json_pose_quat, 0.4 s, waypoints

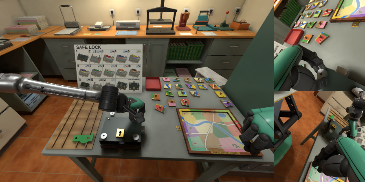R 295 -262 1001, 0 0 -100, -3 100 0, 0, tips 15 58 119, 22 45 123, 5 40 120, -10 42 57, -21 42 52. L 446 49 877, 0 0 -100, -84 55 0, 16, tips 16 -31 124, 24 -61 125, 7 -63 125, -10 -43 56, -22 -41 51. Base. Head 6 34. Camera 142 9 1305, 75 9 -65, 11 -99 -1
{"right": {"position": [0.295, -0.262, 1.001], "rotation": [0.001, 0.013, -1.000, 0.001], "gripper": 0.000, "thumb": [0.015, 0.058, 0.119], "index": [0.022, 0.045, 0.123], "middle": [0.005, 0.040, 0.120], "ring": [-0.010, 0.042, 0.057], "little": [-0.021, 0.042, 0.052]}, "left": {"position": [0.446, 0.049, 0.877], "rotation": [0.001, 0.475, -0.880, -0.001], "gripper": 0.016, "thumb": [0.016, -0.031, 0.124], "index": [0.024, -0.061, 0.125], "middle": [0.007, -0.063, 0.125], "ring": [-0.010, -0.043, 0.056], "little": [-0.022, -0.041, 0.051]}, "base": [0.000, 0.000, 0.000], "head": [0.110, 0.591]}

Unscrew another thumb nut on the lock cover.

{"right": {"position": [0.295, -0.262, 1.002], "rotation": [0.000, 0.013, -1.000, 0.002], "thumb": [0.017, 0.065, 0.115], "index": [0.021, 0.040, 0.121], "middle": [0.005, 0.041, 0.120], "little": [-0.022, 0.041, 0.052]}, "left": {"position": [0.447, 0.049, 0.877], "rotation": [-0.001, 0.711, -0.703, 0.000], "gripper": 0.002, "thumb": [0.017, -0.040, 0.121], "index": [0.023, -0.054, 0.123], "middle": [0.006, -0.056, 0.123], "ring": [-0.011, -0.042, 0.056], "little": [-0.021, -0.042, 0.052]}}
